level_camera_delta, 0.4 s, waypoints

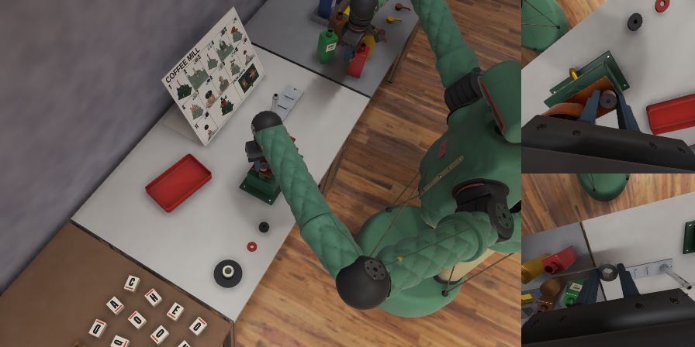R 358 1142 1160, 0 100 0, -51 0 -86, 34. L 63 1240 761, 0 100 0, -97 0 -25, 30. Camera 1384, 4 86 51, 100 -4 0

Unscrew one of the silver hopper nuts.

R501500500500500500467 L500495500500500500506
